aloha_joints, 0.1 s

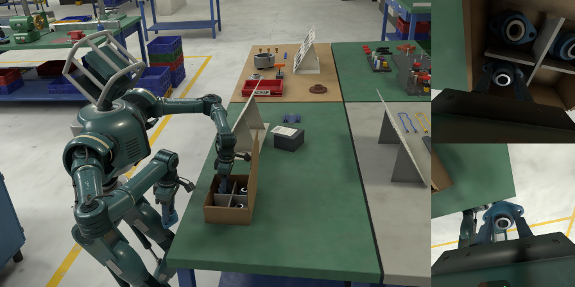R joints 86 63 -83 135 -82 96 -107, 296 -218 153, -11 0 -99, 0 -100 0, 45. L joints 80 33 -92 102 -94 87 -110, 418 108 59, -10 0 -99, 1 -100 0, 44. Torso joints 371. Base. Camera 765 -1264 986, -23 86 -46, 97 22 -8
[1.397, 0.572, -1.606, 1.778, -1.644, 1.514, -1.927, 0.40, 1.508, 1.101, -1.442, 2.362, -1.436, 1.675, -1.873, 0.41, 0.371, 0.000, 0.000, 0.000]

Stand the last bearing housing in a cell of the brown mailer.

[1.378, 0.565, -1.617, 1.767, -1.665, 1.496, -1.928, 0.31, 1.511, 1.101, -1.440, 2.363, -1.432, 1.677, -1.871, 0.31, 0.371, 0.000, 0.000, 0.000]
